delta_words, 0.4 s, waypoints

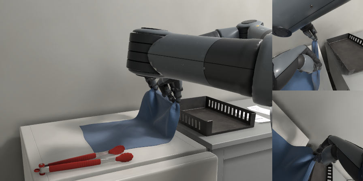R 70 263 1270, 32 94 11, -32 -1 95, 0, tips 16 39 124, 24 51 125, 6 49 125, -14 43 56. L 143 269 1080, 30 92 24, 53 5 -85, 0, tips 16 -42 124, 24 -49 124, 6 -51 125, -14 -43 56. Camera 1257, 0 21 98, 100 2 0

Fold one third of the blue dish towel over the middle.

R left 40 down 47 near 15 tipaway 4 tipright 12t507542476i498475488m500480487r500500500 L left 43 down 40 near 18 tipaway 6 ccw 8 tipright 9 open 1t508459476i498522488m500522486r500500500
